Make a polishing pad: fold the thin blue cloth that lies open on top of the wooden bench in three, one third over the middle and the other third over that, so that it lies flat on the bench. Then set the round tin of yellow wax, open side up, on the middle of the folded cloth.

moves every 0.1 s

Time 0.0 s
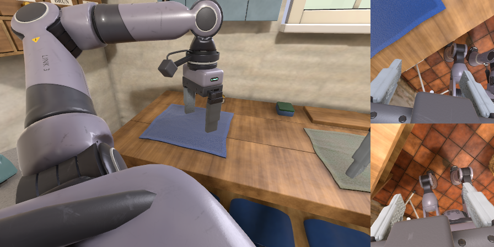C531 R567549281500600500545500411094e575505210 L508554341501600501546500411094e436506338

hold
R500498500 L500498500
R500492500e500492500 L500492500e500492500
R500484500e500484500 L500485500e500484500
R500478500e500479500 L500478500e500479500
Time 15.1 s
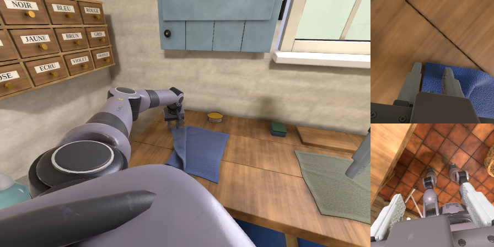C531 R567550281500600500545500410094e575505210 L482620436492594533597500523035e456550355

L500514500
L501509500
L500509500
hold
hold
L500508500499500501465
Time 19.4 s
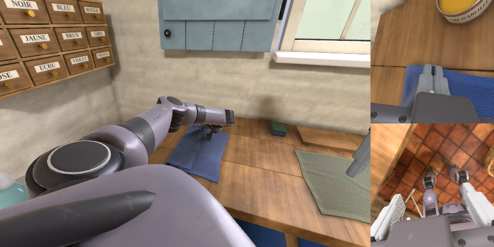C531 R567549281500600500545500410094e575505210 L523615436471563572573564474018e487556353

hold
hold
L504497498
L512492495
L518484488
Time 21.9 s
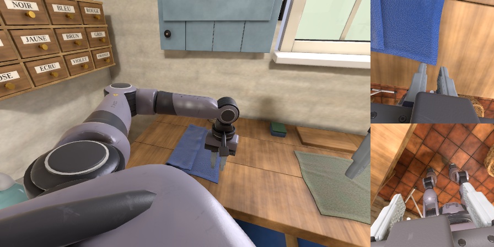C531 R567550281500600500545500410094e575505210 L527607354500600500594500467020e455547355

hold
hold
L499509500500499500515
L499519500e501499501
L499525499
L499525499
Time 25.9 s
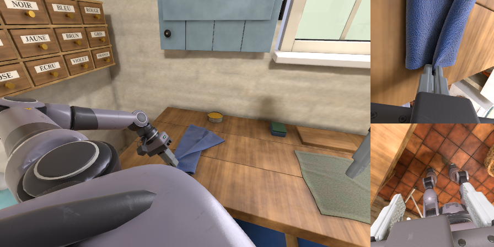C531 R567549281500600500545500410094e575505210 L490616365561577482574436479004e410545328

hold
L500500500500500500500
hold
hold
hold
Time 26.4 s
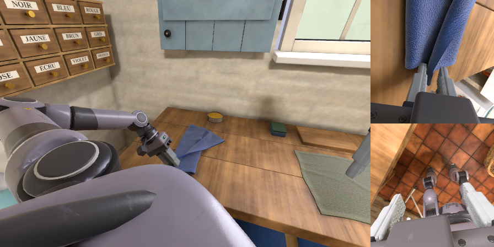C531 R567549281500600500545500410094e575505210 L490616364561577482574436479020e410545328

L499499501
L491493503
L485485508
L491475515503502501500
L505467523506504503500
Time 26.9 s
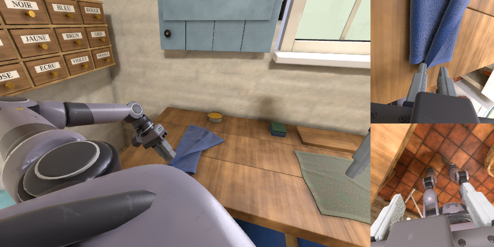C531 R567549281500600500545500410094e575505210 L486608369560578483574437475020e408545326

L522471528509506505500
L534479531512508507500
L540488530513510508500
L540494528513510508500
L539498527514511508500
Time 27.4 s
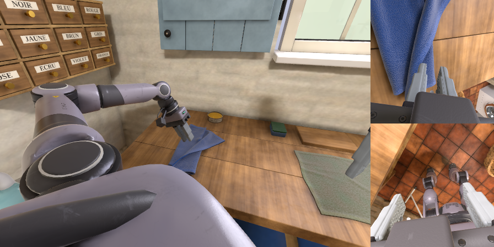C531 R567549281500600500545500410094e575505210 L504599385547588492575456451020e423542341

L538500526514511508500
L537503525513511509500
L537504525512511510500
L539506527512511510500
L540508528511511510500
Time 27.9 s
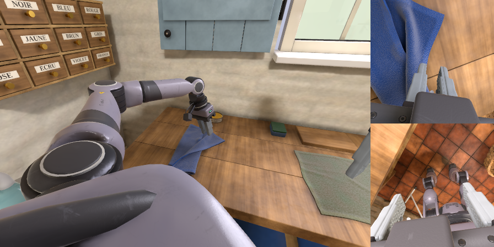C531 R567549281500600500545500410094e575505210 L525601399530595505568482429020e447544354

L539510528510511509500e558502512
L538510528509510508500e559501506
L532509525507507507500e554501501
L524509520505504505500
L513505512503502502500
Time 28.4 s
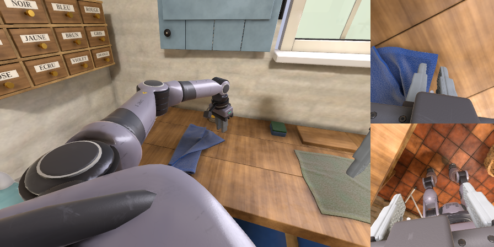C531 R567549281500600500545500410094e575505210 L542605411519597513559499419020e477545356

L504502504
hold
hold
hold
hold
L499500501
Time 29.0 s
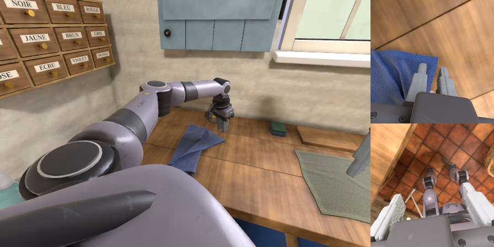C531 R567549281500600500545500410094e575505210 L542606412519597514559500419020e479546356

hold
hold
hold
L500510500500500500515
L501520500
L502526501500501500500
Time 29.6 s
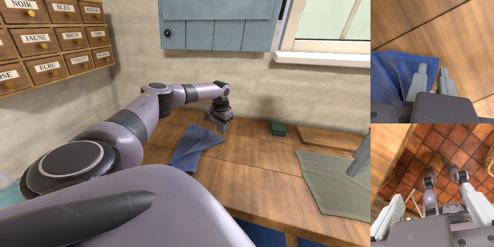C531 R567549281500600500545500410094e575505210 L542610412519597514559500419022e479548356

L501527500
L500524500
L500520500
L500514500
L500509499
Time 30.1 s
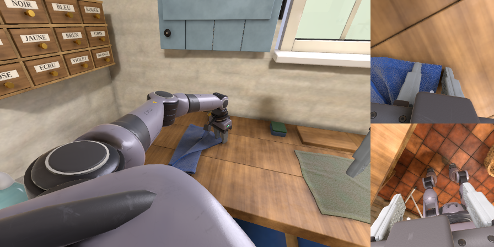C531 R567549281500600500545500410094e575505210 L542621412520597514558500419035e482553355

L500508499
hold
hold
L500508499499500500490
L500507499499500500490
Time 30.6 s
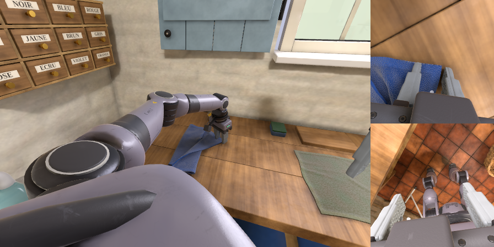C531 R567549281500600500545500410094e575505211 L543621413519597515559501419035e482553355

L500507499499500500490
L500507499498500500490
L501507499498501500490
L501507498499501500490
L501507498499500500490
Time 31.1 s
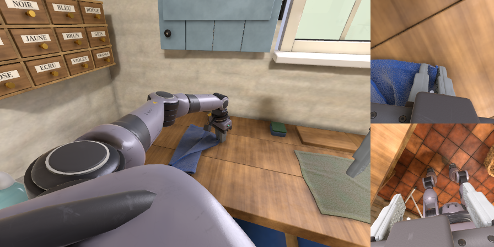C531 R567549281500600500545500410094e575505210 L542621413519597515558501419016e483553355

L500507498499500500492
L501507498499500500492
L500507498499500500492
hold
hold
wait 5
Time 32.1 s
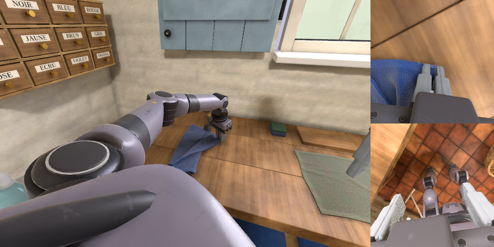C531 R567549281500600500545500410094e575505210 L542621413519597515559501419009e482553355

hold
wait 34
L500497500499498498500
L498487503499496496500
L494478508500491493500
L490473511501488490500
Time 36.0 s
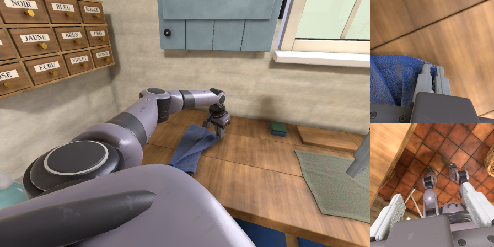C531 R567549281500600500545500410094e575505210 L541614415525595517566496425008e477551356

L485474515502486488500
L482478518501486488500
L478481520500486488500
L475484520500487487500
L472489520499487487500e473495498
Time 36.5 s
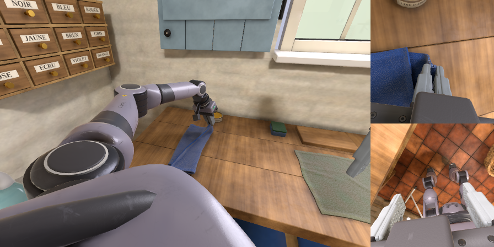C531 R567549281500600500545500410094e575505210 L529603424541587526580480444008e461548356

L471493520499487487500
L472498519499488487500
L473502517498488487495
L475507515498489487500
L478511514497489486500
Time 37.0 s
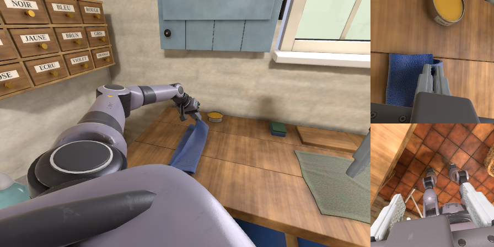C531 R567549281500600500545500410094e575505210 L515604434554577534583458463006e450548354

L482516511497489486500
L485519509497489487500
L490521507498492490500
L494520504499496495500
L498513501
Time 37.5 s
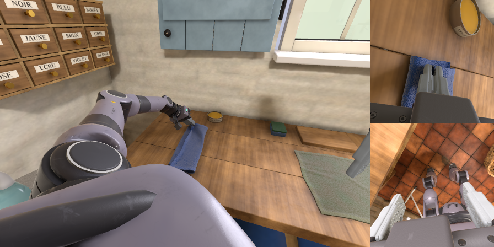C531 R567549281500600500545500410094e575505210 L509614438561568539579443475004e449552353

hold
hold
hold
L500500500499500499500
hold
L500500500500500500516
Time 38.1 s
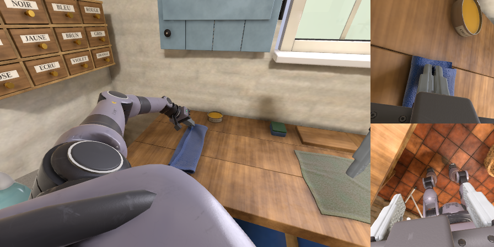C531 R567549281500600500545500410094e575505210 L509614438562568539578443476004e449552354

hold
hold
hold
hold
hold
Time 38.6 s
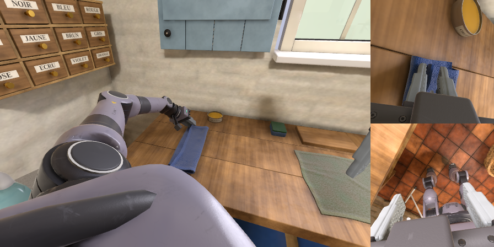C531 R567549281500600500545500410094e575505210 L509614438562568539578443476020e449552354

L496499501
L489495504
L483488506499500501500
L481478507498500503500
L486472505496500507500
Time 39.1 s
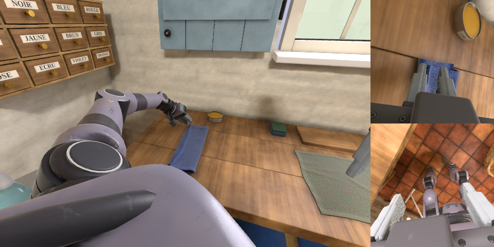C531 R567549281500600500545500410094e575505210 L503609440561570538579444476020e448550353

L492471503493500510500
L497471502492500512500
L500472501493500511500
L501478500496500508500
L501489500498500504500
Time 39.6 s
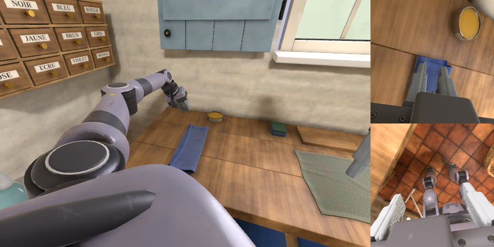C531 R567549281500600500545500410094e575505210 L500595440547583529588456482020e455546355

hold
hold
hold
hold
hold
L500501499
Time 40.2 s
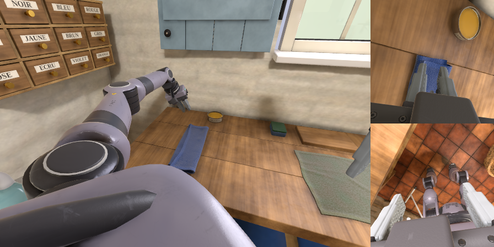C531 R567549281500600500545500410094e575505210 L501594440546584528589457482020e456546355

hold
hold
hold
L508499502509510504540
L515499504519521509540
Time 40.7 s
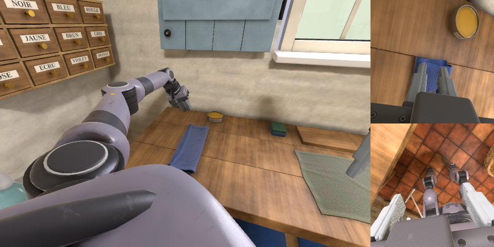C531 R567549281500600500545500410094e575505210 L503594441546583532588463470020e455546355

L517500504522526511540
L515500503522525512540
L513500503522524512540e493498499
L512501503522524513540e495497499
L512501503522525514534
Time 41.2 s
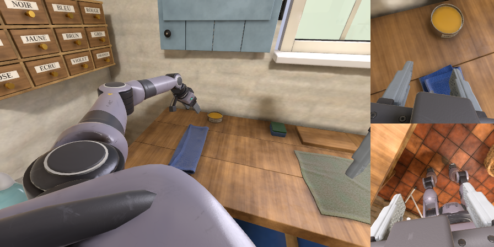C531 R567550281500600500545500410094e575505210 L510595442544578545567505426060e452546355

L511502502521524515500
L510502502521523516500
L510502502522522517500
L510502502522522517500
L510503502521522518500
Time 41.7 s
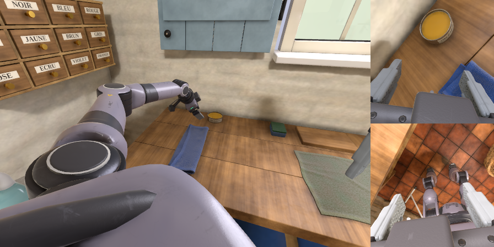C531 R567550281500600500545500410094e575505210 L516596444542570557523553418094e451547354

L509503502521521519500
L510503502521521519500
L509503502520520520500
L510504502520519521500
L510503502520518521500
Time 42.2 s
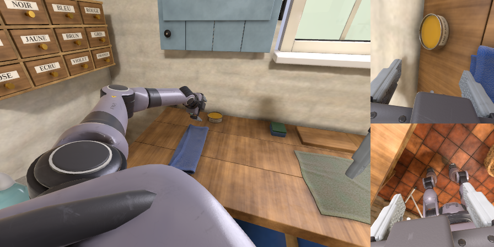C531 R567550281500600500545500410094e575505210 L521598445540562568471579445094e452548355

L509504502521518522500
L509504502521518523500
L509504502520517523500
L510505502520516524500e510500502
L510505502520515524500
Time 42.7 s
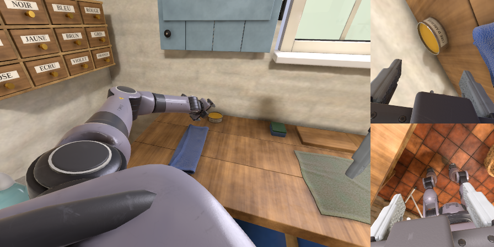C531 R567550281500600500545500410094e575505210 L526600446538551577427568491094e456549355

L510504503520514525500
L509506503520513526500
L511507502520513527500
L512507502519513526500
L513509503519512526500
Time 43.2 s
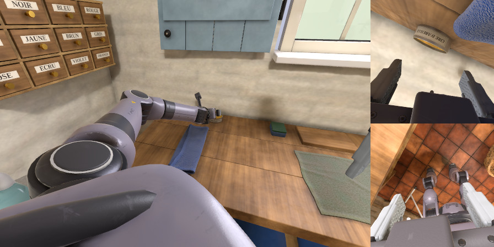C531 R567549281500600500545500410094e575505210 L532603447536539585407521529094e463552356

L512509503517509524500
L509506501511506515500
hold
hold
hold
hold
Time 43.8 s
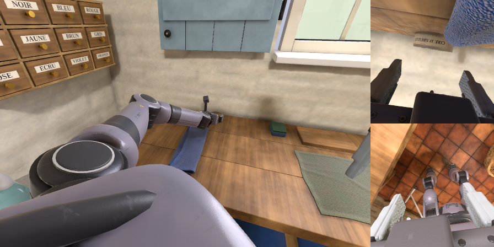C531 R567550281500600500545500410094e575505210 L535606448535534587407500537094e468555356

R500501500 L500499501
R500504500e500504500 Le500500501
R500507500e500507500 Le498502501
R500509500e499509500 Le496505501
R500510500e499511500 L500499500e495506501
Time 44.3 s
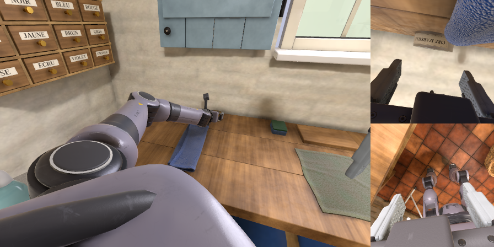C531 R567550281500600500545500410094e575504210 L535602448535535587407500537094e468553356

R500512500e500513500 Le495507501
R500515500e500515500 Le495508501
R500517500e500517500 Le495509501
R500519500e500519500 L500499501e494511501
R500519500e500520500 Le494512500
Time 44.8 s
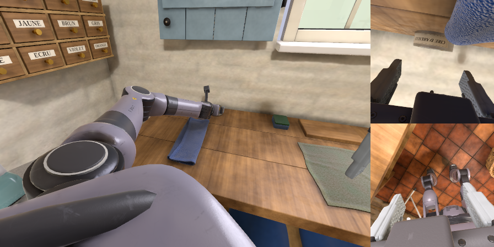C531 R567550281500600500545500410094e575504210 L535593448535535587407500537094e465549356

R500520500e500521500 Le494513500
R500521500e500521500 Le494513500
R500523500e500522500 Le495514500
R500523500e500522500 Le495515500
R500522500e500522500 Le496516500
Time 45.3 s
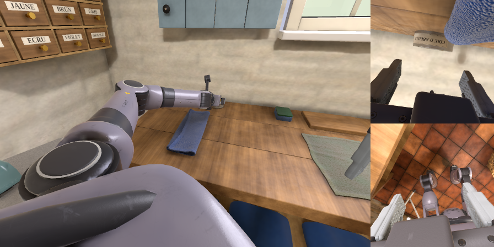C531 R567550281500600500545500410094e575504210 L535582448535535587407500537094e462544356

R500521500e500521500 Le496516500
R500520500e500521500 Le497516500
R500519500e500520500 L500499501501499501500e498515500
R500518500e500519500 Le498515500
R500517500e499518500 L501500500500500500500e498513500
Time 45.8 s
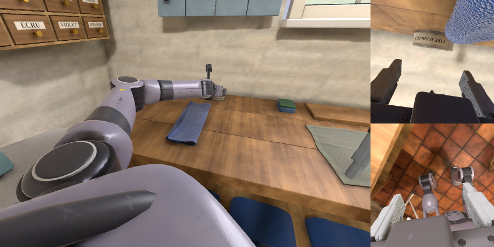C531 R567550281500600500545500410094e575504210 L535571448534534587407499537094e460542356

R500515500e499515500 Le498511500
R500512500e500512500 L500500500e499510500
R500510500e501510500 Le499508500
R500508500e500508500 L500501500e499506500
R500506500e500506500 Le500504500
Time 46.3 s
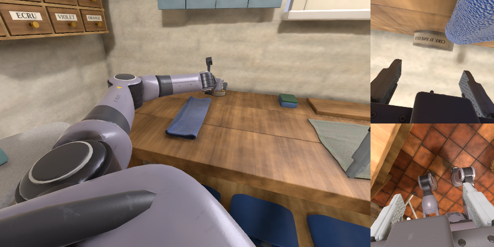C531 R567549281500600500545500410094e575504210 L535565448535535587407500537094e459541356

R500503500
hold
hold
L500502502499500500460
L503503508496500501460
L507506516493500503460
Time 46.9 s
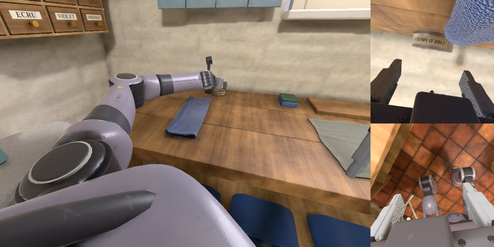C531 R567549281500600500545500410094e575505210 L535565449534537586407500537085e461541356

L509508521490500505460
L509510522489500505460
L507509517491500504460
L505509510494500502460
L503506505497500501460
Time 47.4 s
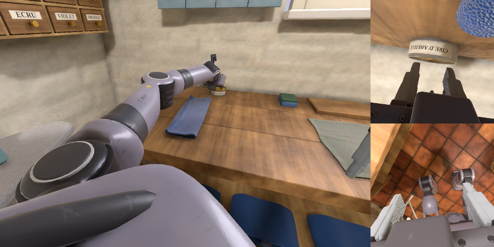C531 R567549281500600500545500410094e575505210 L539570459532553579407500537024e482540355

L501502502499500500476
L500500500
hold
hold
hold
L500501500
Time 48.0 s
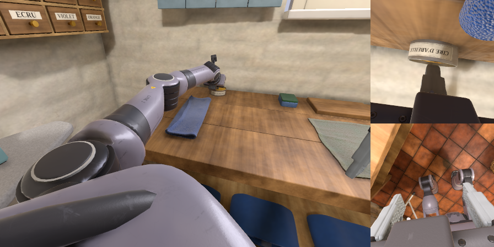C531 R567550281500600500545500410094e575505210 L540570459532553578407500537000e484541355

L500502500
L500503500
L500504500
L500504500
L500503500
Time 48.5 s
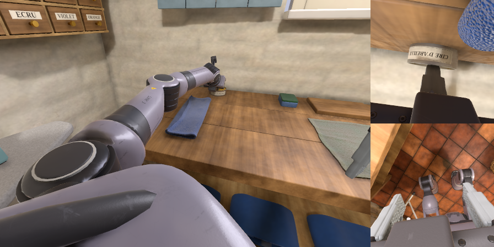C531 R567550281500600500545500410094e575505210 L540572459532553578407500537000e484541355

L500503500
L500503500
L500503500
L500500500
hold
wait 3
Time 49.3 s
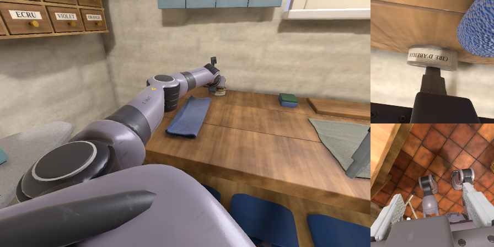C531 R567550281500600500545500410094e575505210 L540572459532553578407500537000e484542355

hold
L497500494
L494501487
L492501484
L494502485
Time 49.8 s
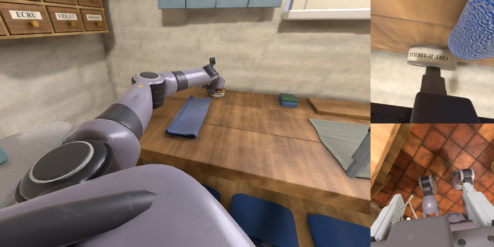C531 R567550281500600500545500410094e575505210 L537572454532553579407500537000e474540356

L497502491
L499502496500500501500
hold
hold
L499494498501500500540
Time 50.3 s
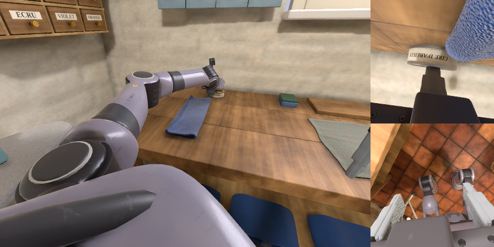C531 R567550281500600500545500410094e575505210 L537572452531553579407500537000e471540357

L498487495502500499540
L495483488503500498540
L493484482503500498540
L492489482503500499540
L494493485503500499540
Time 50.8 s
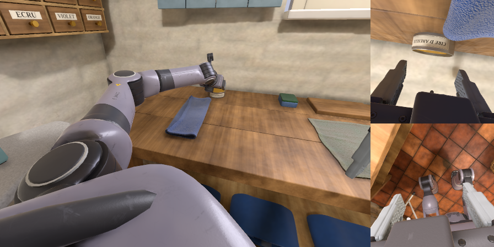C531 R567550281500600500545500410094e575505210 L534565444532548582407500537089e460539356

L497497492501500499516
hold
L500500500500500500500
hold
hold
